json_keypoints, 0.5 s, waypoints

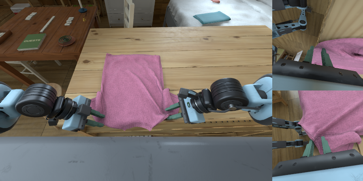R 342 -142 843, 4 53 -85, 100 4 6, 26. L 312 146 844, -4 -57 -82, 100 4 -7, 26. Base. Head 0 58. Camera 193 0 1266, 53 0 -85, 0 -100 0
{"right": {"points": [337.5, -205.4, 944.6, 319.0, -142.5, 841.6, 364.5, -140.8, 844.5]}, "left": {"points": [315.9, 214.4, 942.6, 334.6, 146.5, 842.7, 288.4, 144.7, 846.0]}, "base": [0.0, 0.0, 0.000], "head": [0.001, 1.013]}

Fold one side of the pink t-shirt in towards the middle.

{"right": {"points": [353.5, -222.1, 986.7, 317.9, -160.3, 885.9, 376.4, -158.2, 883.6]}, "left": {"points": [329.6, 233.0, 982.8, 349.2, 167.3, 879.6, 288.4, 164.7, 888.0]}, "base": [0.0, -0.1, 0.000]}
